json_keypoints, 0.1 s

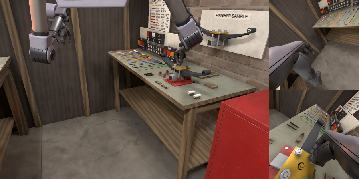R 501 -471 982, -4 1 -100, 94 34 -3, 6, tips 19 28 124, 20 48 124, 5 50 124, -11 40 65, -27 38 59. L 440 300 1143, 0 0 -100, -100 1 0, 38, tips 15 -10 115, 24 -82 117, 5 -43 74, -11 -40 66, -27 -38 59. Base. Camera -770 -141 1353, 91 0 -41, -1 -100 -1
{"right": {"points": [505.6, -472.2, 1101.6, 489.5, -475.1, 982.0, 513.4, -466.3, 981.3], "thumb": [18.9, 28.2, 124.0], "index": [20.5, 47.7, 123.7], "middle": [5.0, 49.8, 123.6], "ring": [-11.3, 39.9, 64.9], "little": [-27.1, 37.9, 58.6]}, "left": {"points": [440.3, 299.7, 1263.2, 411.4, 300.0, 1143.2, 469.3, 299.6, 1143.2], "thumb": [15.5, -10.0, 114.9], "index": [24.0, -82.4, 116.7], "middle": [5.0, -43.3, 73.9], "ring": [-11.3, -40.1, 65.9], "little": [-27.1, -37.9, 59.0]}, "base": [0.0, 0.0, 0.000]}

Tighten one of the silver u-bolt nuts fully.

{"right": {"points": [507.7, -473.9, 1102.6, 494.5, -476.2, 982.9, 513.3, -469.3, 982.4], "thumb": [18.9, 63.2, 109.0], "index": [19.5, 33.7, 116.7], "middle": [5.0, 36.8, 115.6], "ring": [-11.3, 39.9, 61.9], "little": [-27.1, 37.9, 56.3]}, "left": {"points": [440.9, 299.5, 1263.4, 412.2, 299.7, 1143.4, 469.8, 299.3, 1143.4], "thumb": [15.5, -9.9, 114.9], "index": [23.7, -82.4, 116.7], "middle": [5.0, -43.1, 74.0], "ring": [-11.4, -40.0, 65.9], "little": [-27.4, -37.8, 58.8]}}
